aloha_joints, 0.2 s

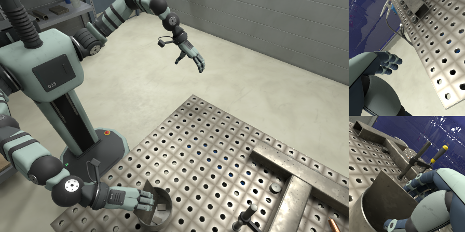R joints 100 16 69 30 24 -33 -71, 758 -123 118, 19 36 -91, 83 44 34, 45, tips 12 11 104, 17 68 105, 4 68 105, -11 68 102. L joints 152 53 40 90 64 -10 -49, 540 400 193, 0 0 -100, -98 -18 0, 81, tips 13 22 97, 18 -100 97, 4 -100 99, -11 -101 95. Torso joints 674. Camera 944 -214 716, -40 51 -76, 78 63 2
[2.658, 0.931, 0.700, 1.571, 1.125, -0.169, -0.849, 1.00, 0.013, 0.022, 0.097, 0.018, -0.100, 0.097, 0.004, -0.100, 0.099, -0.011, -0.101, 0.095, 1.745, 0.275, 1.211, 0.530, 0.427, -0.582, -1.236, 0.55, 0.012, 0.011, 0.104, 0.017, 0.068, 0.105, 0.004, 0.068, 0.105, -0.011, 0.068, 0.102, 0.674]

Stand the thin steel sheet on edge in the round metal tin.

[2.658, 0.931, 0.700, 1.571, 1.125, -0.169, -0.849, 1.00, 0.013, 0.022, 0.097, 0.017, -0.100, 0.098, 0.003, -0.100, 0.099, -0.011, -0.101, 0.095, 1.750, 0.284, 1.214, 0.544, 0.430, -0.577, -1.237, 0.56, 0.012, 0.010, 0.104, 0.017, 0.068, 0.105, 0.004, 0.068, 0.105, -0.011, 0.068, 0.102, 0.674]
